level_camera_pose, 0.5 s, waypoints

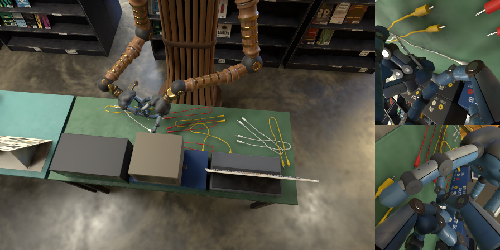R -277 1180 623, 80 41 -43, -23 -47 -85, 0, tips 0 16 152, 9 0 178, 0 -24 111, -10 0 179. L -268 1179 592, -69 67 -26, 67 73 12, 6, tips 0 13 162, 119 0 176, 0 -12 161, -118 0 175. Base. Camera 2061, -2 91 41, 100 3 0
R431795406580541457477453415000t500500500i500500500m500500500r500500500 L433795398431567474567573512006t500500500i500500500m500500500r500500500 B500500500

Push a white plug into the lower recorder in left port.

R431795406580540456477453415000t500503497i485500490m500498502r516502490 L433795398431568474567573513010t500503500i499500500m500498500r501500501
